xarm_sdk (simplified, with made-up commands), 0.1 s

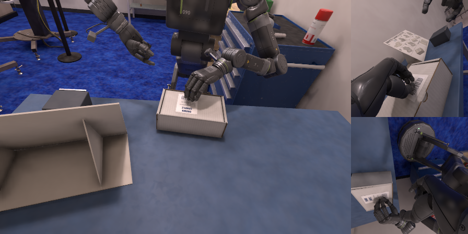R 405 -105 186, 23 93 -28, -54 -12 -83, 34, tips 15 13 124, 15 80 125, 7 44 74, -10 40 66, -21 39 59. L 462 65 94, 39 -32 -87, -67 55 -50, 2, tips 15 -40 123, 21 -56 125, 4 -57 125, -13 -58 122, -28 -59 109. Base. Camera 1017 109 503, -72 -11 -69, -23 97 8
right.set_servo_cartesian([404.8, -104.6, 186.1, -108.9, 28.7, -23.1])
right.set_gripper_position(301)
right.move_thumb(15.3, 13.1, 124.5)
right.move_index(14.7, 80.4, 125.1)
right.move_middle(6.6, 43.8, 74.0)
right.move_ring(-9.7, 40.2, 66.0)
right.move_little(-21.3, 39.2, 59.3)
left.set_servo_cartesian([462.2, 65.4, 93.6, -150.0, 0.2, -129.4])
left.set_gripper_position(16)
left.move_thumb(15.3, -40.0, 122.8)
left.move_index(20.8, -56.5, 125.2)
left.move_middle(4.1, -57.1, 125.4)
left.move_ring(-12.8, -57.7, 121.6)
left.move_little(-27.9, -59.5, 109.5)
base.move(0.0, 0.0, 0.0)

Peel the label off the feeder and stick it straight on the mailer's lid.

right.set_servo_cartesian([405.4, -104.7, 186.0, -108.9, 28.7, -23.1])
right.set_gripper_position(307)
right.move_thumb(15.4, 12.2, 124.3)
right.move_index(14.7, 80.3, 125.1)
right.move_middle(6.6, 43.8, 74.1)
right.move_ring(-9.8, 40.5, 65.3)
right.move_little(-21.0, 39.2, 59.3)
left.set_servo_cartesian([463.3, 65.0, 93.5, -150.2, 0.1, -129.4])
left.set_gripper_position(51)
left.move_thumb(15.1, -35.9, 124.4)
left.move_index(20.7, -56.6, 125.2)
left.move_middle(4.2, -57.2, 125.2)
left.move_ring(-12.8, -57.6, 121.6)
left.move_little(-27.9, -60.3, 109.5)
base.move(0.0, 0.1, 0.0)
